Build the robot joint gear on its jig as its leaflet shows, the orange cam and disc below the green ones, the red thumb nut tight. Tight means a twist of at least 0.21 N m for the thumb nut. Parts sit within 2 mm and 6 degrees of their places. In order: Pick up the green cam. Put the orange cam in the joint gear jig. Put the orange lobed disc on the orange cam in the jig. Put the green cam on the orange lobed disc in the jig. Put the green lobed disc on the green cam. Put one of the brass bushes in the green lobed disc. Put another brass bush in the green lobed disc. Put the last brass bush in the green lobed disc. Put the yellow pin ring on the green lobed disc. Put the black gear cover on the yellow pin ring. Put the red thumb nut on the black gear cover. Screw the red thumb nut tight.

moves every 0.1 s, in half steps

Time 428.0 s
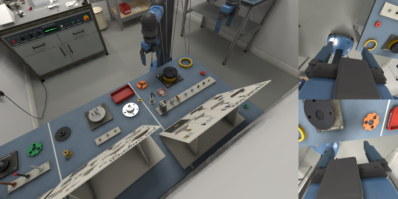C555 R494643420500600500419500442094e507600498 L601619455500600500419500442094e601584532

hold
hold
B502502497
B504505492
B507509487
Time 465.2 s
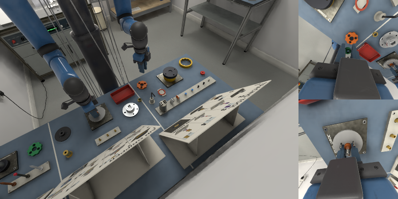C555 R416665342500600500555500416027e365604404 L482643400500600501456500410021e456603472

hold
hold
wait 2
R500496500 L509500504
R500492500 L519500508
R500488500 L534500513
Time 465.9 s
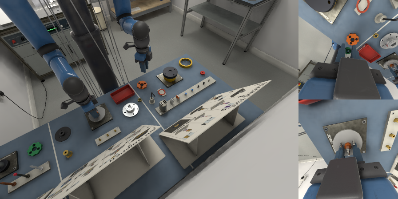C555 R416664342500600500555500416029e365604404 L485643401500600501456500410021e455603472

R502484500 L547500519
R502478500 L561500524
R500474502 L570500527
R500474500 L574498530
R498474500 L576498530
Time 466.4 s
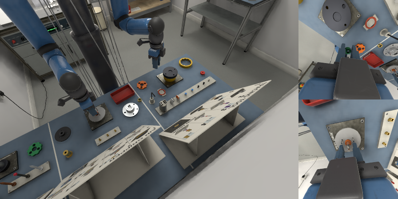C555 R416657342500600500555499416029e365604403 L503643408499600500456500410021e452604467

R500472498 L576498528
R500474498 L572498528500500498500
R500478500 L562500526
R500480500 L553500522
R500486500 L538500515
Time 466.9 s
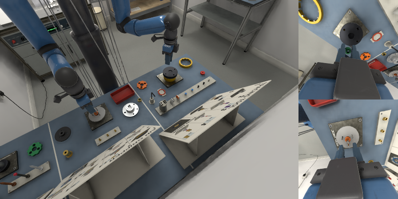C555 R416651342500600500555499416029e366604403 L521643415499600500456500410021e456605458

R500492500 L525498509
L511498504
hold
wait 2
L500500500
B496500500
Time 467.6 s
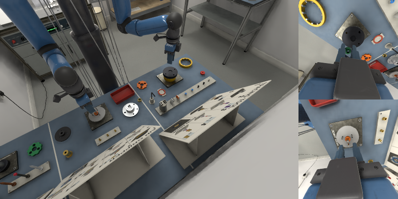C555 R416650342500600500555500416029e366604403 L523642416500600500456500410021e458605457

B487500500
B479500500
R495496507500500500500 B480500500
hold
hold
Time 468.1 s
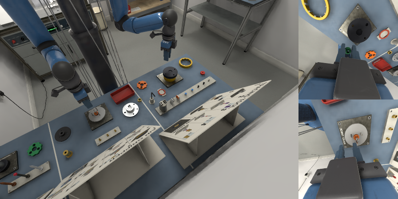C555 R411650350500600499555499416029e362604409 L517642424500600500456500410021e453605463

hold
hold
hold
hold
hold
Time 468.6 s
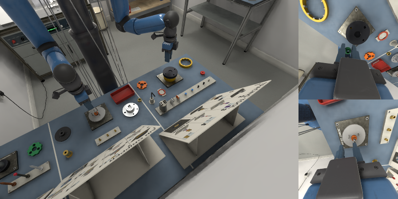C555 R413651347500600500555501416029e362604408 L519643421500600501456500410021e454605463

hold
hold
hold
R506502499500500500507
R509500506500502500514
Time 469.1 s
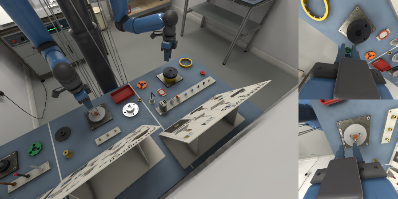C555 R413651348500600500555500416029e362604409 L519643422500600500456500410021e454605463

R516498513500504500500
R523498519500504500521
R530500524500504500500
R538502527500506500510
R545502529500508500500
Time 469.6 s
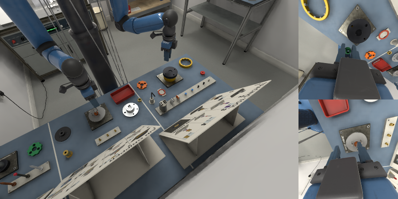C555 R419650353500600500552500414056e362605407 L518642422500600500456500410021e454605463

R553502532502508500508
R554502537502510498500
R553502540500510498507
R557500541500510498500
R561502542500510500507
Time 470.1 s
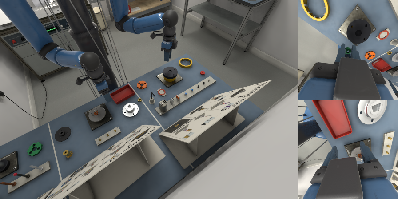C555 R433651363500600500544500410072e366605402 L519643422500600500456500410021e454605463

R563504544500510500500
R563504544502510498503
R563504544502510498500
R565504545500510500500
R563506544500510500500
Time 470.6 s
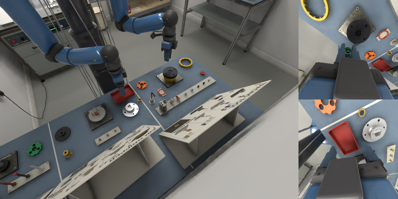C555 R453653376499600500534500406082e377605398 L519643422500600500456500410021e454605463

R559508544502508498500
R557512543502508498500
R555514543500508498500
R553522542500506498500
R550532540500504500500
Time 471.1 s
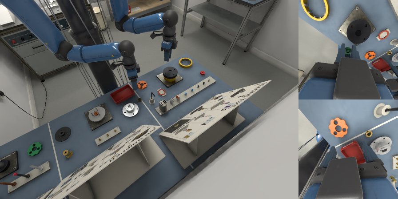C555 R469657388500600500526500404082e390603398 L519643422500600500456500410021e454605463

R542534534
R535534529500502498500
R523534520
R512532512
R507530505
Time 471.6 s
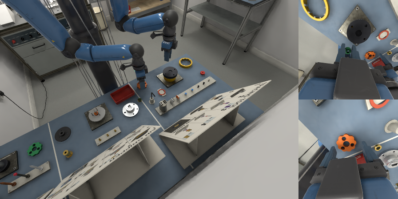C555 R477667395500600500525500403082e398600399 L519643422500600500456500410021e454605463

R504528503
R502520502
R502512500
R500506500
hold
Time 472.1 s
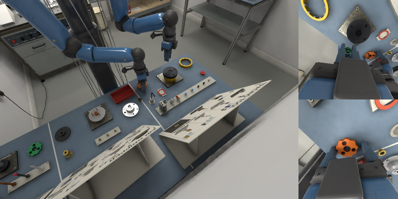C555 R478672396500600500525500403082e399600399 L519643422500600500456500410021e454605463

R500500500
hold
R500498500500500500496
R500500502
R499502504500500500494
R499502506
hold
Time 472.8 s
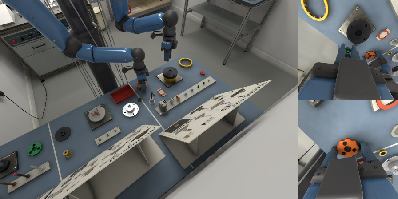C555 R478672396500600500525500403076e399600399 L519643422500600500456500410021e454605463

R500500502
R500500502502500500460
R500500500502500500460
R500500500500500500460
R500500500500500500490
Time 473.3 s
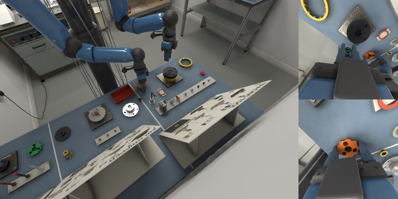C555 R478672397500600501525501403065e399600399 L519643422500600500456500410021e454605463

R498500500500500500490
R498500500500500500490
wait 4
R500494500
R500488500
R500482500
R498476500
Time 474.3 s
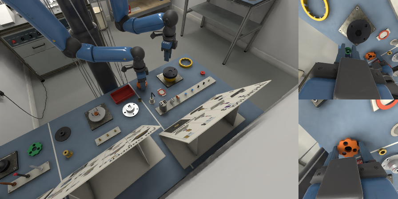C555 R478670397500600501525501403065e398600399 L519643422500600500456500410021e454605463

R498468498
R496466497
R493466493500504502500
R486468485500508502500
R476466475500512500500
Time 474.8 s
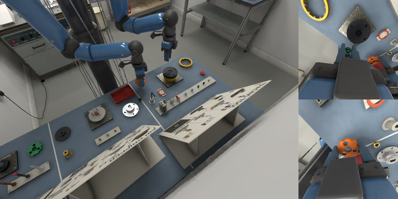C555 R476661395500600501522501402065e396601399 L519643422500600500456500410021e454605463

R463464467500514500500
R453466459500518500500
R448470454498522500500
R448478452498524502500
R450488452500526502500
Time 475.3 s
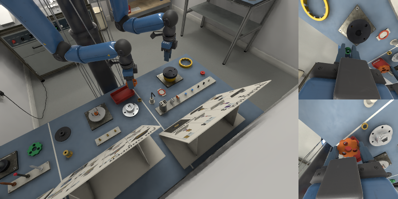C555 R463652383500600500503500400065e385604397 L519643422500600500456500410021e454605463

R448494452500526502500
R444494451500528500500
R444492451500528500500
R444492451500528502500
R442494451498528502500
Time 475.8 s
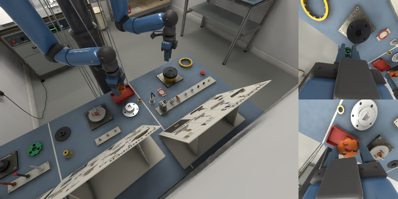C555 R448650370500600501477501403065e375605398 L519643422500600500456500410021e454605463

R442496449498528500500
R442498449500528500500
R444498451500526502500
R448496452498524502500
R450496454498522502500
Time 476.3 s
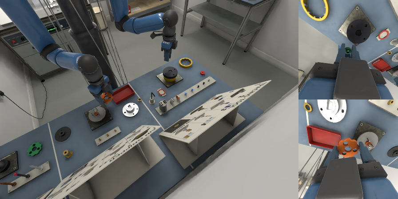C555 R432650356500600500452500412065e368605401 L519643422500600500456500410021e454605463

R453498459500518502500
R456502461500516500500
R456506461500514500500
R458510462500510502500
R471516472
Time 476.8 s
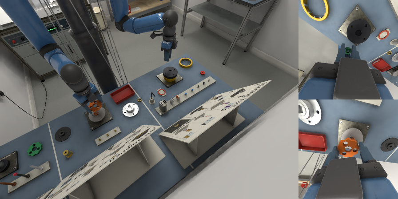C555 R420651344500600501440501420065e367605402 L519643422500600500456500410021e454605463

R483520485
R493524495498500500500
R498524500
R500518500
R500512500
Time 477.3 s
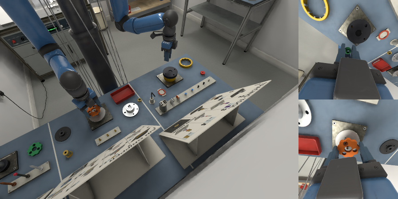C555 R417657342500600500440500420065e366605403 L519643422500600500456500410021e454605463

hold
hold
R500500500
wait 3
R502502500500502500500
R502504500
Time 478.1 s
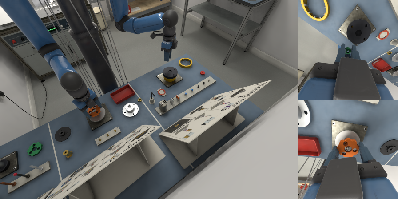C555 R418658342500600500439500421065e366605403 L519643422500600500456500410021e454605463

R500506500
R500508502
R500508502
R500508500
R498508500
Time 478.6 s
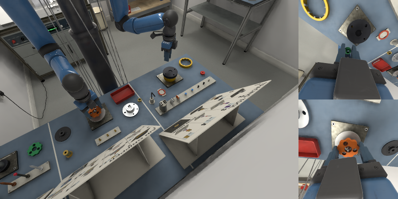C555 R418660342500600500439500421065e366605403 L519643422500600500456500410021e454605463

R500508500
R500508500
R500508500
R500508500
R500508500
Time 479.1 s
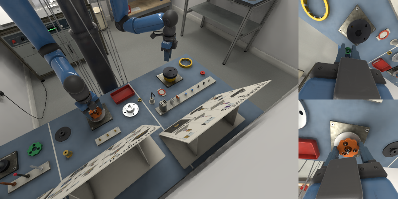C555 R418663342500600500439500421065e366605403 L519643422500600500456500410021e454605463

R500508500
R500508500
R500508500
R500508502
R500506502
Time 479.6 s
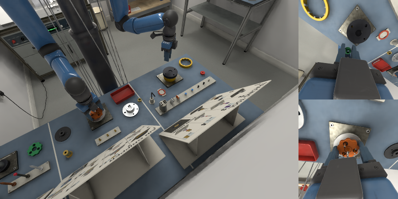C555 R418665342500600500439500421065e366605403 L519643422500600500456500410021e454605463

R500500500
hold
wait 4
R498500502500500500515
hold
hold
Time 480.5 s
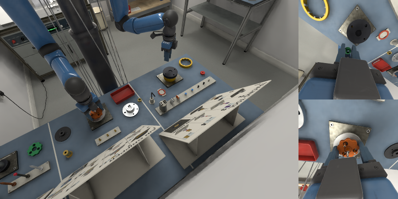C555 R417665342500600500439500421065e366605404 L519643422500600500456500410021e454605463

hold
hold
hold
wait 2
R502496500
R502492500
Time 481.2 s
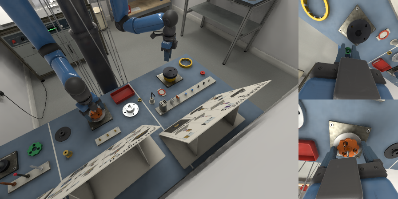C555 R417665343500600500439500421080e366605404 L519643422500600500456500410021e454605463

R502486498
R500482498
R500476498
R500470498
R500464498
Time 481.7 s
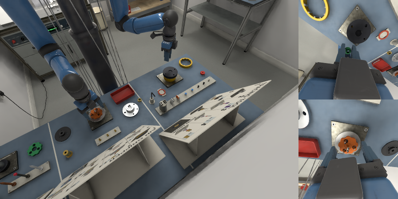C555 R418659342500600500439500421080e366605403 L519643422500600500456500410021e454605463

R498460498
R491466496
R481476490
R464482483
R448486474
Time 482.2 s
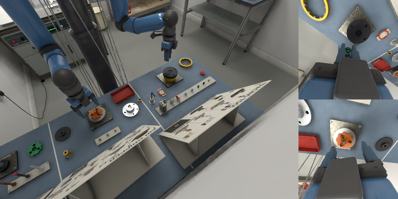C555 R413651340500600500439500421080e367605403 L519643422500600500456500410021e454605463

R441494469 L496500497
R441498467 L491500494
R441500467500502502500 L484500487
R443500467500504502500 L479500482
R441502465500504502500 L472500476
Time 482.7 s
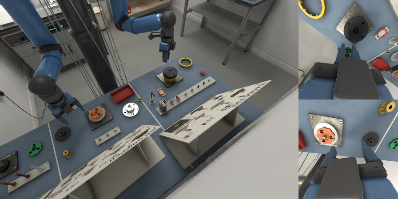C555 R399650332500600501438500421080e368605403 L516643420500600500456500410021e453605464

R442502463498504500500 L465500471
R440502464498506500500 L458498466
R438504464500508502500 L452498461
R438508462500506502500 L447500458
R438510460500506502500 L443500455
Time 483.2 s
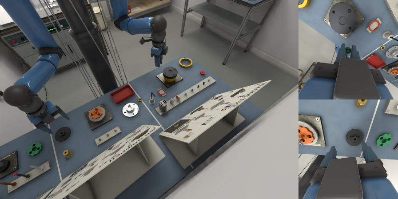C555 R380651320500600500434500425080e369605398 L503643409500600501456501410021e452605467

R440512460500508502500 L440500452498502502500
R445512459500508500500 L434500449
R446510461500508500500 L431500444
R446510463500506502500 L429502442
R450512464498506502500 L427502442500502502500
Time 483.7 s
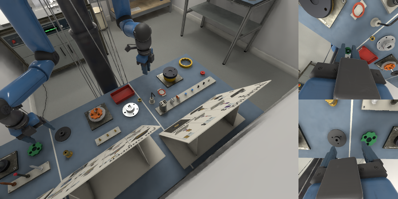C555 R364654309500600501429500430080e368604388 L485643395500600500455500411021e456605466

R453512467498506500500 L427502444
R455514471500506500500 L425502441
R456516472500506502500 L425504441
R458522472500504502500 L425504441
R460528476500504500500 L426504439
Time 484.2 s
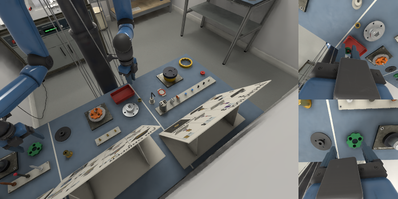C555 R351659301500600500425500434080e365603379 L464644379500600500454500411021e459605456

R471532480 L428504438500502500500
R484532487 L428504438
R493528495 L430504438
R498524500 L432504440
R502522502 L435504445
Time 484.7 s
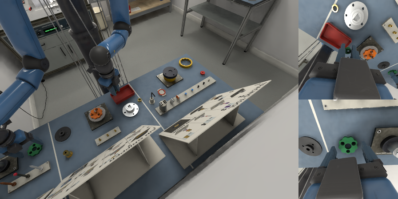C555 R347668298500600500424500435080e364602376 L444646362501600501454501411021e455603439

R502520502 L438504450498502502500
R500514502 L442504451
R500510500 L446504451
L446508451
L448512454
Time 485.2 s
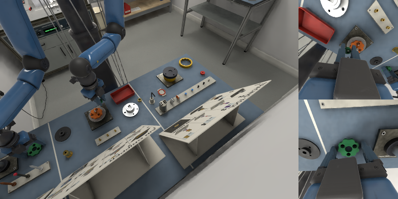C555 R347672298500600500424500435080e364602375 L428647348500600500453500412021e449597425

L458514466
L470516478
L484518487
L493518495
L496514499500502500500
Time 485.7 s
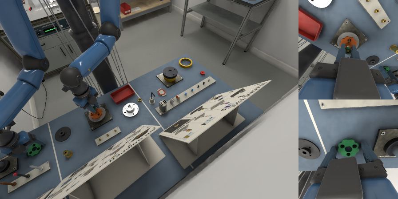C555 R347672298500600500424500435080e364602375 L420652342500600500453500412021e445594418

L498512500
hold
hold
hold
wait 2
L500502502
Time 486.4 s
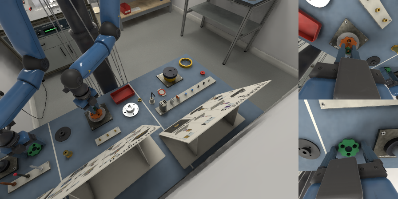C555 R347672298500600500424500435080e364602375 L420654342500600500452500412021e445594418

L500506502
L500508500
L500506500
L500506500
L500508500
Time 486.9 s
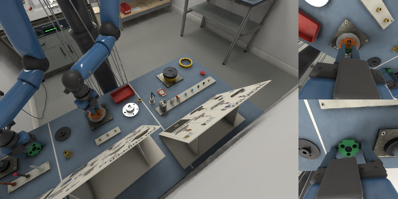C555 R347672298500600500424500435080e364602375 L420656342500600500452500412021e445594418

L500506500
L500506500
L500508500
L500508500
L500506502
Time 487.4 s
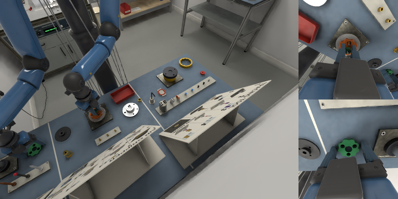C555 R347672298500600500424500435080e364602375 L420658342500600500452500412021e445593418

L500506502
L502508500
L502510500
L500498500
hold
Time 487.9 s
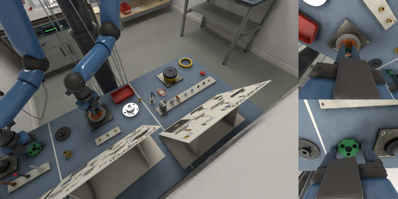C555 R347672298500600500424500435080e364602376 L420659342500600500452500412021e445594418

hold
hold
hold
hold
L502500500
hold
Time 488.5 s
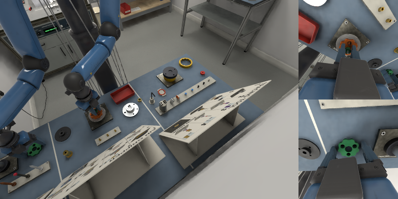C555 R347672298500600500424500435080e364602375 L420658342500600500452500412021e445594418

hold
L502504500
L502506500
L502510500
L502512500
L502510500
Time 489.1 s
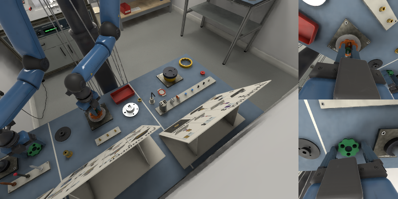C555 R347672298500600500424500435080e364602376 L420660342500600500452500412021e445593418

L502508500
L502506500
L502506500
L502506500
L502506500
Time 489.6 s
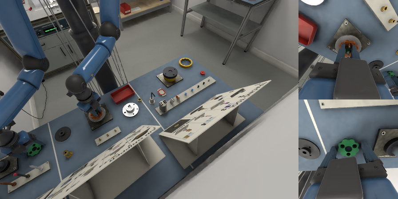C555 R347672298500600500424500435080e364602375 L420662342500600500452500412021e445593418

L502508500
L502506500
L500500500
L502500500
hold
